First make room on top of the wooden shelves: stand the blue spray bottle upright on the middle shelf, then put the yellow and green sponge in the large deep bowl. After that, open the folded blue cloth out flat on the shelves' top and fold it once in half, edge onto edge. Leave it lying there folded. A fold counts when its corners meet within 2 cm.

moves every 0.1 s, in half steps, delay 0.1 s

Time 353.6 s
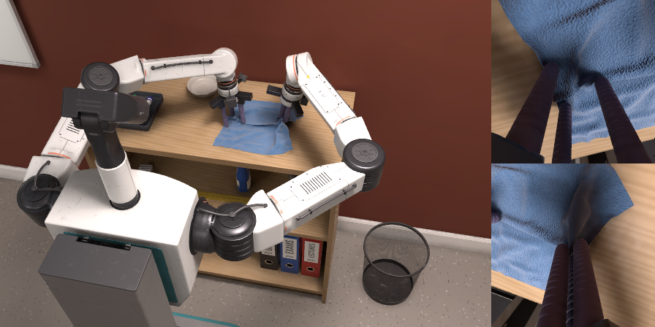C548 R514824583481597518567499574008e558765479 L472834593507600498594493468051e383750548

L500502498500502498497
L502502498500502498493
L501502496500500498500
L503502495500500498493
L505502495
L505502495499500496495
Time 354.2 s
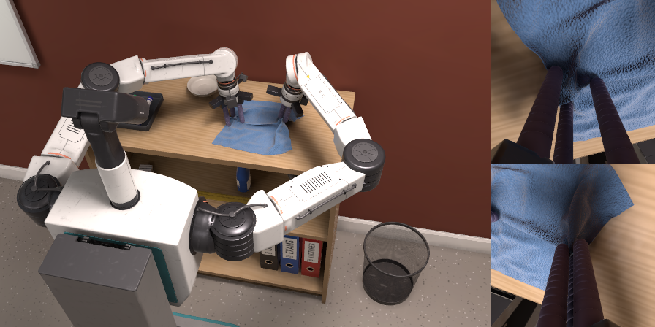C548 R514824584481597518567499574008e558765479 L473834593507600498594492467039e383750548

L505502495
L505502495499500496495
L505502495
L505502495499500496495
L505502495497500496500
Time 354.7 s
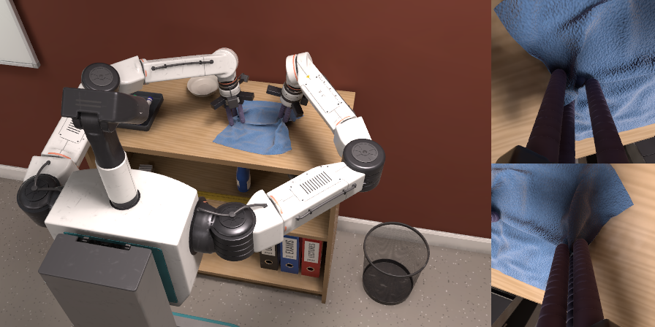C548 R514824583481597518567499574008e558765479 L474834592509600497594490467029e383751548

L503502495497500496495
L503502495499500494500
L503502495499500494496e495518503
L503502495
L503502495499500496495
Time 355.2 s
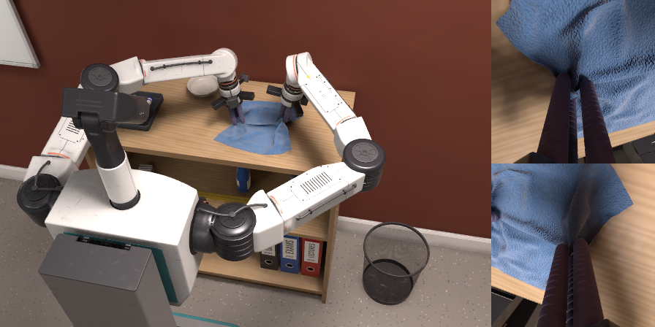C548 R514823583481597518567499574008e558765479 L476834592513599496593486467015e382752548

L505502495499500496500
L503502495499500496496
L501502496499500496500
L499502496
L499502496498500498500
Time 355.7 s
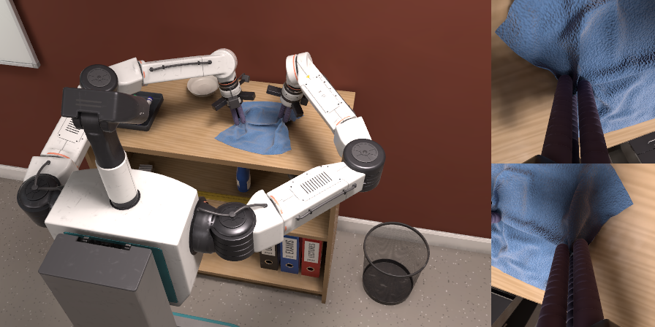C548 R514824583481597518567499574008e558765479 L477834591516599495593483467010e381753548

L500502498498500498495
L500500498
hold
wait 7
R498496498 L498494498502500500500
R498492498 L498488500504498497500
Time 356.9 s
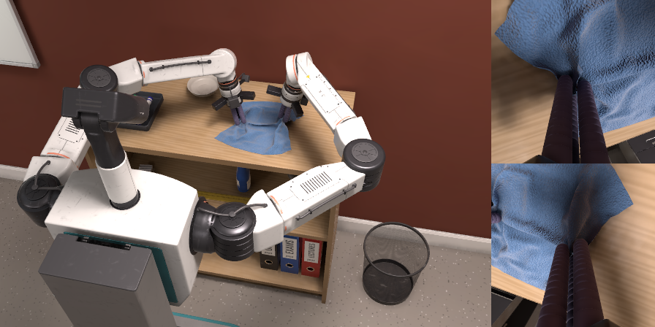C548 R514824584481597518567499574008e558765479 L477834591517598494593482468009e381753548

R496486501502500500500 L498478502505496497500
R496482501 L496470503507496494500
R496480501502500500500 L497466505509496494500
R496480501502500500500 L497464507509494494500
R496482501502500500500 L499466504509494494500
